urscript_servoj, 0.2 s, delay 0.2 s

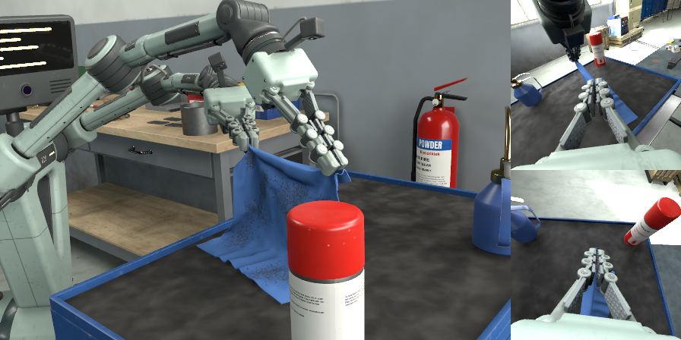R joints 129 -6 111 57 40 56 12, 686 -572 162, 38 -59 -72, -84 -54 0, 2. L joints 114 -12 -98 55 -30 22 -35, 588 -410 158, 19 -95 -26, -98 -20 0, 2. Torso joints 256. Camera 576 -1196 331, 3 96 -27, 100 -4 -6
servoj([2.2549, -0.1079, 1.9420, 0.9937, 0.7034, 0.9737, 0.2152]) # right
rq_move(251) # right
servoj([1.9945, -0.2024, -1.7055, 0.9655, -0.5156, 0.3881, -0.6109]) # left
rq_move(250) # left
set_torso([0.256])

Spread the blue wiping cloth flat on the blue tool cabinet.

servoj([2.1902, -0.1145, 1.9504, 0.9581, 0.7218, 0.9661, 0.2733]) # right
rq_move(255) # right
servoj([1.9555, -0.2050, -1.7239, 0.8997, -0.5297, 0.4714, -0.6413]) # left
rq_move(243) # left
